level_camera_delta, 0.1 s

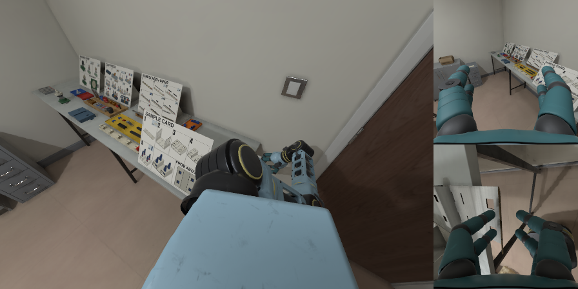R 261 628 486, -44 85 30, 70 53 -47, 33, tips 19 -24 131, 19 24 131, -19 25 131, -19 -24 131. L -421 124 -150, -48 7 88, 88 6 47, 112, tips 19 66 131, 19 -66 131, -19 -66 131, -19 66 131. Base. Head -80 44. Camera 641, 0 70 72, 100 0 0

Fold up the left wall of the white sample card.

R491511506523500534499t500500500i500501500m500500499r500500499 L500500500500500500500t500500500r500500500 B500500500
